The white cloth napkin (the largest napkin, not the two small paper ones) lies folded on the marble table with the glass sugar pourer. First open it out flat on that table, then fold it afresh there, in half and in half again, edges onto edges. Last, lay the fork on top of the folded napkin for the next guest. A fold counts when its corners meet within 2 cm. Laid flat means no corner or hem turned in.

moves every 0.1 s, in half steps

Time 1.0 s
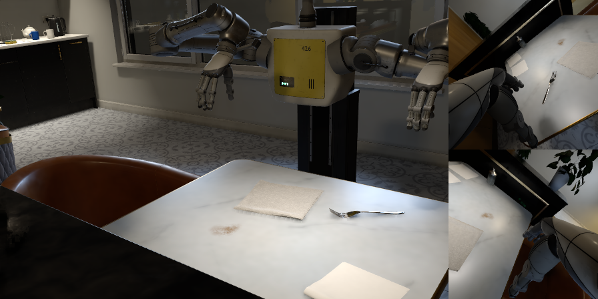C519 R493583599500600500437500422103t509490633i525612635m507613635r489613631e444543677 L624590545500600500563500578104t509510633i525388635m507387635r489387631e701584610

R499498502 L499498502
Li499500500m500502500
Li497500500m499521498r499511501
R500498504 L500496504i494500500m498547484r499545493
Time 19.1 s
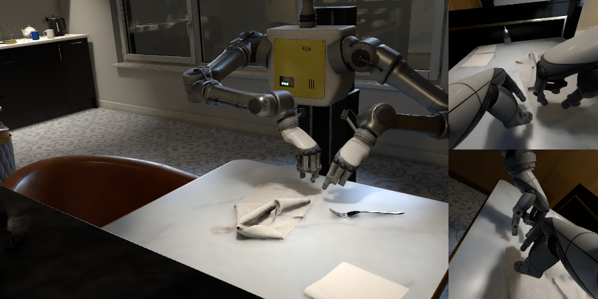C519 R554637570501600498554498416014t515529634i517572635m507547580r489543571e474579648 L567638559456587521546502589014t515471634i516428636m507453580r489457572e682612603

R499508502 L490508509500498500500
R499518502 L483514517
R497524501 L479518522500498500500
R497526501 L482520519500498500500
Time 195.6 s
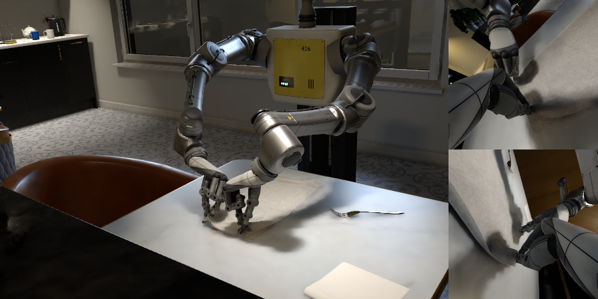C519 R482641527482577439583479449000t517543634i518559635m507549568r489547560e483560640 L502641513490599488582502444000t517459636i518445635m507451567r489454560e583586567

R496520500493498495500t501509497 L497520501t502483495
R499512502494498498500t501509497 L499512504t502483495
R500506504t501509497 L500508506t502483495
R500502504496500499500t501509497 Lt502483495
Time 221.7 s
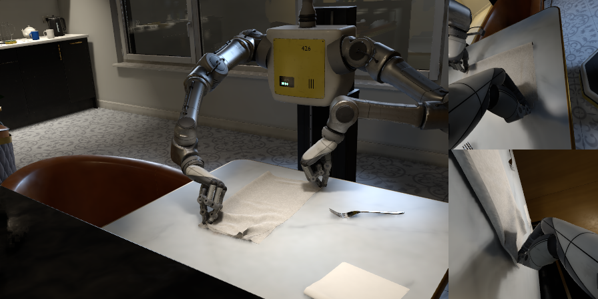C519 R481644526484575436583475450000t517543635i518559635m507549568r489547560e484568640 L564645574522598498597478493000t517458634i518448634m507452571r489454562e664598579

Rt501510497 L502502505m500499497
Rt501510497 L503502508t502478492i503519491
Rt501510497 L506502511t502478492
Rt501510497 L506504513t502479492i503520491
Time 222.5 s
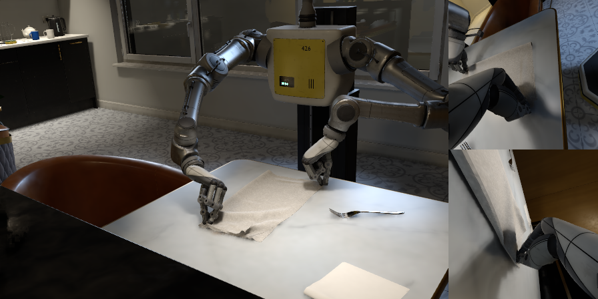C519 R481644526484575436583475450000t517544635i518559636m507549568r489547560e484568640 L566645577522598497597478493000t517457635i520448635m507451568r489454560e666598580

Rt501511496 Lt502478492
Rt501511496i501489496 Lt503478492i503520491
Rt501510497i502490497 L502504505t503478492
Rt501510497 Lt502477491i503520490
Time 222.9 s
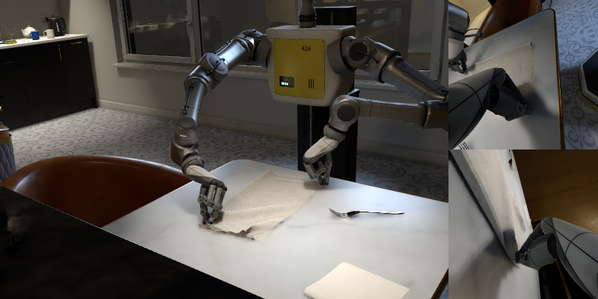C519 R481644526484575436583475450000t517543635i518559636m507549568r489547560e484568640 L566645577522598497597478493000t517458635i519448635m507451568r489454560e667598581

Rt501511497 Lt503476491
Rt501511496 Lt503476491
Rt501511496 Lt503477491
Rt501512496i501489496 L503496503t503477491
Rt501511497i501490497 L503486503t503477491
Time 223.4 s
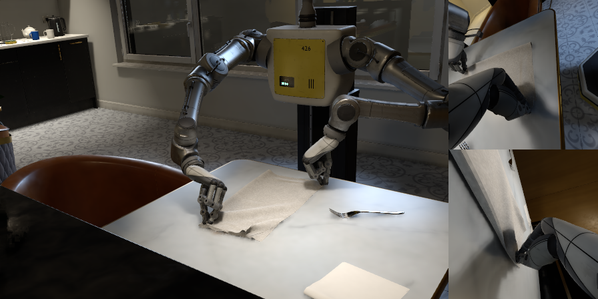C519 R481644526484575436583475450000t517543635i518559636m507549568r489547560e484568640 L566645577522598498597478493000t517457635i519447635m507451568r489454560e667597580

Rt501511496i501490496 L498468495499500502500t503477491
R498498506t501514495i502488495 L489452485500504504500t502478491
Rt501515495i502487495 L473450460502510511500t502478491
R498498506t501514496 L459460435502514516500t502478491
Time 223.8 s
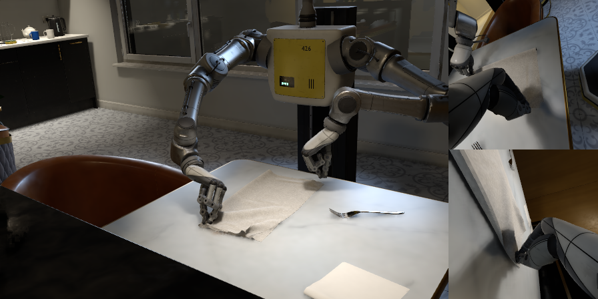C519 R481644526484575436583475450000t517544635i518558636m507549568r489547560e483568641 L564637573518598497598482490000t517457635i519446635m507451568r489454560e666593578

Rt501511497i501490497 L452466419503516520500t503484494i502513494m500499498r500499499
R498498506t501511496 L450468417505518521500t501493497i500504498m500499497r500499498
Rt501513496i502488496 L448468418504518523500t501496498i500502499m500500501r500500501
R498498506t502515495i503486495 L448468418502518522500i500503499m500501504r500501503
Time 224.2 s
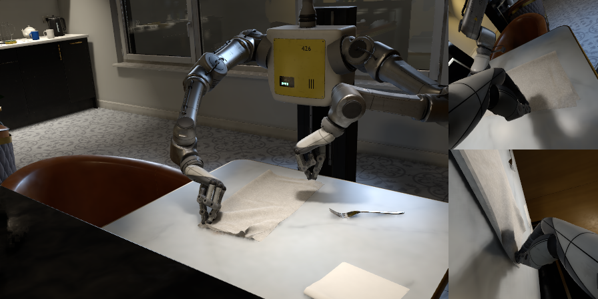C519 R481644526484575436583475450000t517543635i518558636m507549568r489547560e483567641 L553631556504600499597496477000t517456634i518444635m507451566r489453559e658592573

R500498506t502517494i503485494 L447472420500518522500m500502505r500502504
R500498506t502518493i503483493 L445480421500516522500t501496499m500501504r500501504
R498498506t502519493i502481493 L441490426496514522500
R498498506t502519492i502481492 L438500431492512521500m500500502r500500502
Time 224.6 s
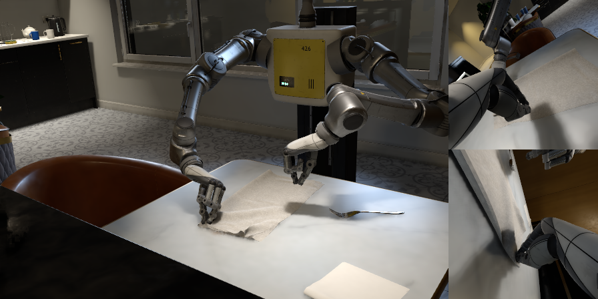C519 R480644526484575436583475450000t517544635i519559636m507549568r489547560e482567641 L541627539488599501593512465000t517457634i519444636m507452572r489455564e644594569

R497498507t502521491i502479491 L439506436490512520500
Rt502523491i503478491 L437510435490512520500t501496498
Rt502522491 L437510435490512520500t501497498i501503499
R500498506t503522491 L436510437490512520500
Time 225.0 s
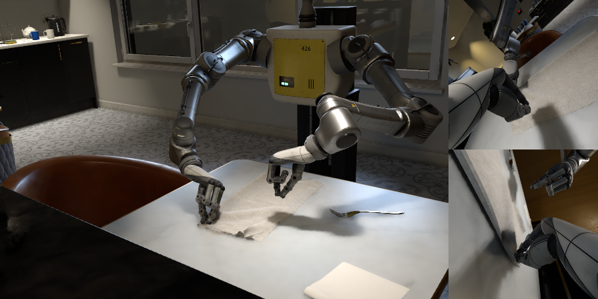C519 R480644526484575436583475450000t517544635i521557636m507549568r489547560e482567641 L527629525474596498587523456000t517457634i519444636m507452573r489455565e628597566

R499500508t503523491 L436512437490510522500i500503499
Rt502523491 L437512435490510522500
R498502506t502523491 L447520448491508514500
Rt502523491i501478490 L460528465493504506500
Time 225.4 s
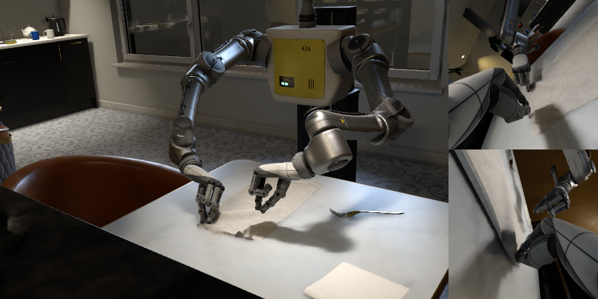C519 R480644527484575435583475450000t517544635i520558636m507549568r489547560e481567641 L514632512460592496579532448000t517457633i519444635m507452573r489455565e607595565

Rt502523491 L476530480
R500502506t502523491 L485524488
Rt502523491 L495512496
Rt502522491
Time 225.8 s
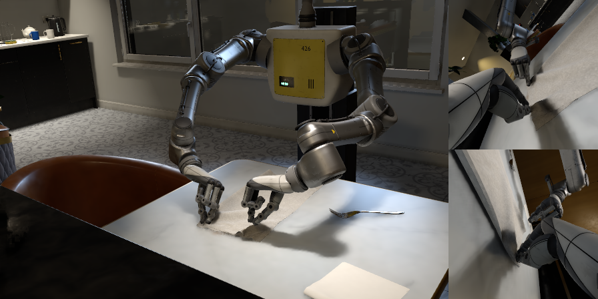C519 R479645527484575435583475450000t518545635i520558636m507549568r489547560e481567642 L510637508459591495579532447000t517457633i519444635m507452573r489455565e598593566

Rt502522491 L500498504
Rt502522491
Rt502522491
Rt502522491
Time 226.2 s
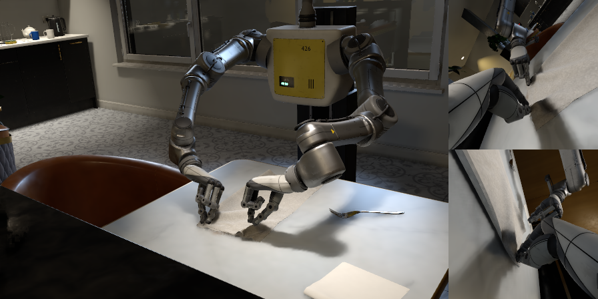C519 R479645527484575435583475451000t518545635i520558636m507549568r489547560e481567642 L510637508459591494579532447000t517457633i519444635m507452573r489455565e599594566

Rt502522491
Rt502522491 L502496505
Rt502522491
Rt502522491
Rt502522491
Rt502522491
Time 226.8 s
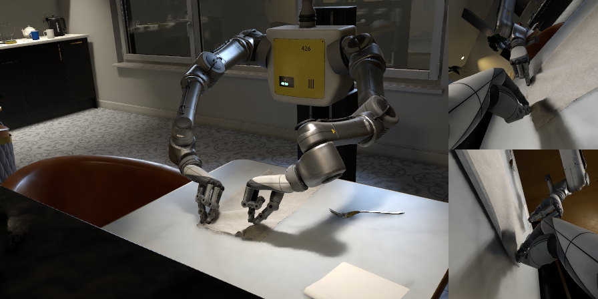C519 R479645527484575435583475451000t518545635i520558636m507549568r489547560e481567642 L510637508460591494579532447000t517457633i519444635m507452573r489455565e599594566

Ri501502500
Ri502504501
Ri502504501
R500498504i501504500
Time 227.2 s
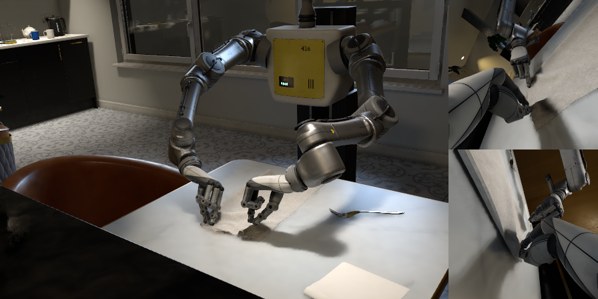C519 R479645527484575436583475450000t520556631i523570639m507549568r489547560e481567642 L510637508460591494579532447000t517457633i519444635m507452573r489455565e599594566

Ri501504500
Ri501504500
Ri500504500
Rt501504498i500504500
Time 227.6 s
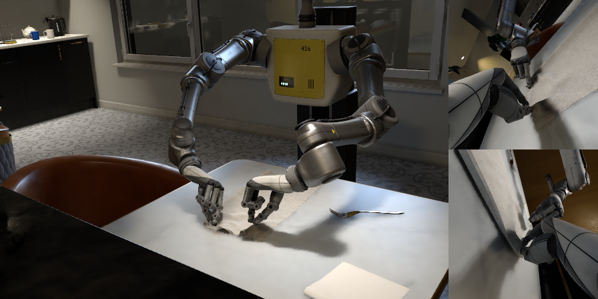C519 R479645527484575436583475450000t521564627i524577639m507549567r489547560e481567642 L510637508460591494579532448000t517457633i519444635m507452573r489455565e599594566

Ri500504500
Ri500504500
Ri500504499
Ri500504499
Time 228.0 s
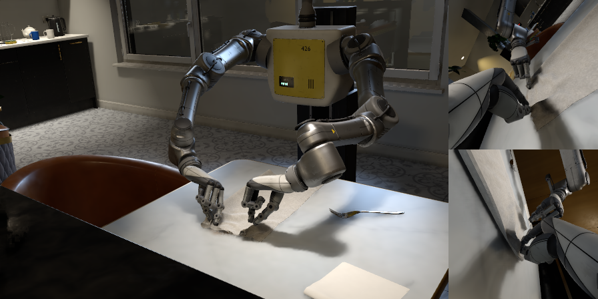C519 R479645527484575436583475450000t522566627i524582638m507549567r489547560e481567642 L510637508460591494579532448000t517457633i519444635m507452573r489455565e600594566

Ri500504499
Ri500504499
Ri501504499
Ri501504499
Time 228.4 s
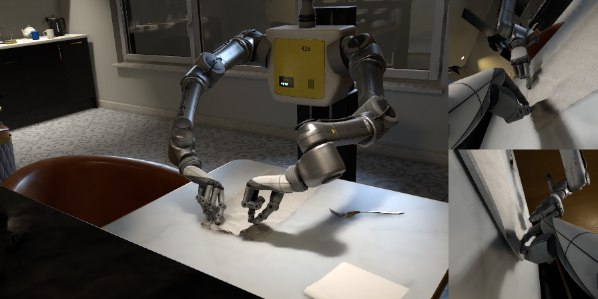C519 R479645527484575436583475450000t522566626i524587637m507549568r489547560e481567642 L510637508460591494579532448000t517457633i519444635m507452573r489455565e600594566

R502496507i501504499
Ri500504499 Li501502499
Ri500504499
Ri500502499
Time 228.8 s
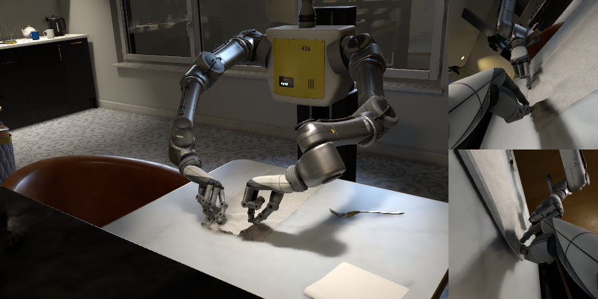C519 R479645527484575436583475450000t522566626i525592636m507549568r489547560e481567642 L510637508460591494579532447000t517457633i519444635m507452573r489455565e599594566

Rt499495502i497501499m500498506r500498505
R502492505t494467508i492496500m500498513r500497511
R502486507i492493500r500497510
R500472511i496490500
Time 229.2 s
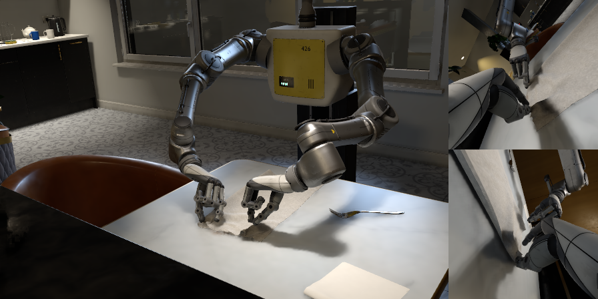C519 R479644527484575436583475450013t516537634i517587635m507547580r489543571e480565642 L510637508460591494579532447000t517457633i519444635m507452573r489455565e599594566

R503464514i499489500
R502464511i500489500
R503472510i500489500
R500484506i500496500
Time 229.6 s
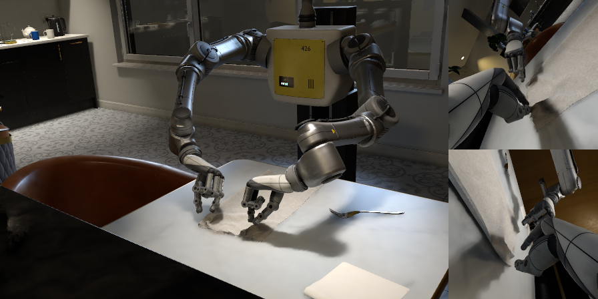C519 R480637529484575435583475450011t516533634i517573635m507547580r489543572e477558643 L510637508460591494579532447000t517457633i519444635m507452573r489455565e599594566

R500492504t500505499i500497499m500500499r500500499
Rt500499500i500498500m499500500r500501500
Rt500499500i499500500m499500500r500501500
Rm500500501r500500501
Rt501503500i500498500m501500500
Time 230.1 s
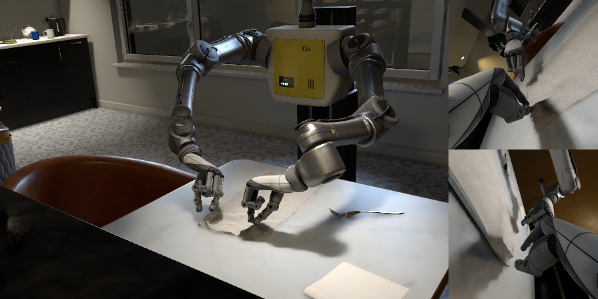C519 R480637529484575436583475450010t516533634i516573635m506547580r489544572e477557643 L510637508460591494579532447000t517457633i519444635m507452573r489455565e599594566

Rt501504500i500495500
Rr500500499
Rt500504500i500495500
Ri501495500
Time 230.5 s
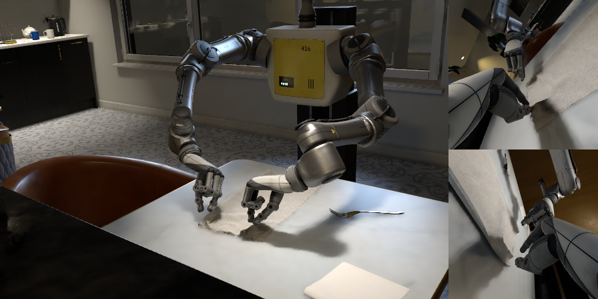C519 R480637529484575436583475450002t517538634i517567635m507547580r489544571e477557643 L510637508460591494579532447000t517457633i519444635m507452573r489455565e599594566

Rt501503500i501495500
Rt501504500i501495500
Ri500495500 Li500503499
Rt500504500i500495500
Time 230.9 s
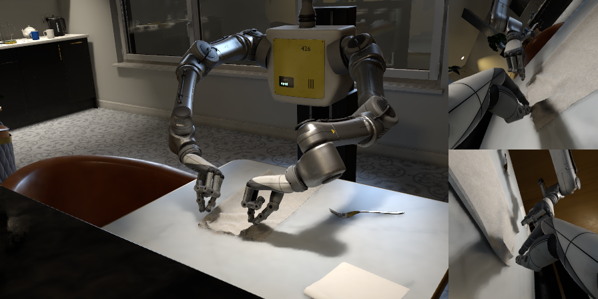C519 R480637529484575436583475450000t517542634i517560636m507547580r489544571e477557643 L510637508460591494579532447000t517457633i519444635m507452573r489455565e599594566

Rt500504500i500495500
Rt500501500
Rt500507498i501492497m500500499r500500499
Rt501514495i502485494m500500496r500500497
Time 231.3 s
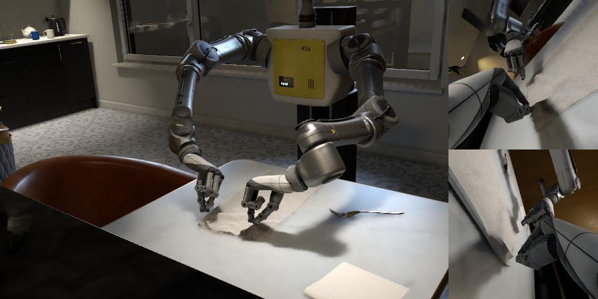C519 R480637529484575436583475450000t517544634i518556635m507547579r489544570e477557643 L510637508460591494579532447000t517457633i519444635m507452573r489455565e599594566

Rt501511496i502490496r500500497
R500500504t501504499i501496499m500500496r500500497 L500500504
R499504502i501497499m500500497r500500497 L500502504
R497512501t501503499m500500497r500501497 L502508507
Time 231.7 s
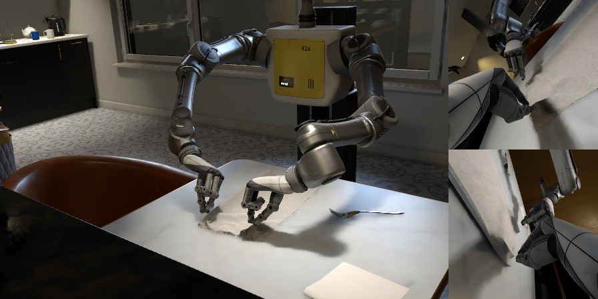C519 R480638529484575436583475450000t518544634i518557636m507547574r489544566e477558643 L510638508459591494579532447000t517457633i519444635m507452573r489455565e599594566

R498518499 L502514507
R498520499 L502514507
R499518502 L502508507
R500516504
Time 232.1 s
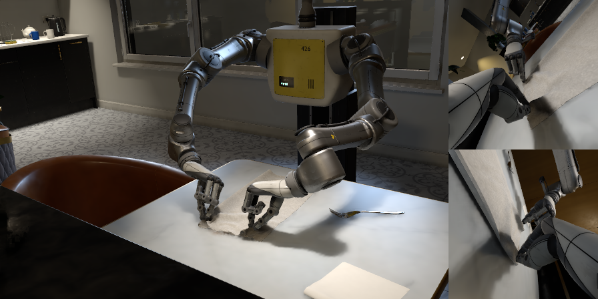C519 R479643528484575436583475450000t518544634i518557636m507547573r489545565e479563642 L510641509460591494579532447000t517457633i519444635m507452573r489455565e599596566

R500514504 L500498504
R500512504
R501508503t501507497i501492497m500500501r500500501
R501504503t503513495i502486495m500501500r500500499
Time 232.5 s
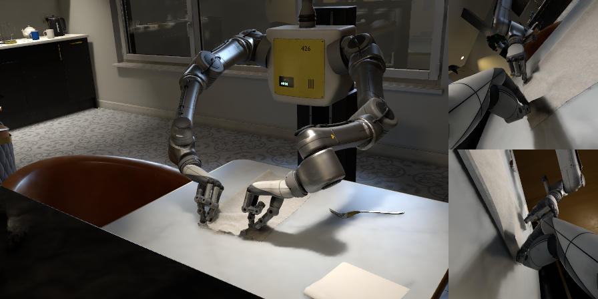C519 R479645528484575436583475450000t518545634i518557635m507547573r489545565e480566642 L510641509460591494579532447000t517457633i519444635m507452573r489455565e599596566

Rt503516494i503483493m500501498r500501498
Rm500500497r500501497
Rt501516494i501483493m500500497r500501497
Rt501516494m500500497
